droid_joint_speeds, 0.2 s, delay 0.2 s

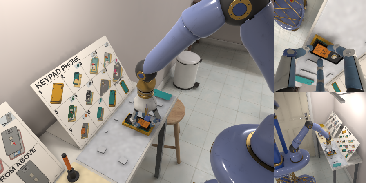R joints -7 35 -5 110 5 35 -2, 499 28 843, 0 0 -100, 100 1 0, 47, tips 0 -31 146, 27 16 147, -28 16 147. Torso joints 524. Base. Camera 264 512 1467, 37 -66 -65, -88 -48 -1

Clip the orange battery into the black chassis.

[0.00, -0.01, 0.00, -0.03, 0.00, 0.03, 0.00, 0.88, 0.000, 0.033, 0.000, -0.028, -0.015, 0.001, 0.028, -0.015, 0.001, 0.000, 0.000, 0.000, 0.00]
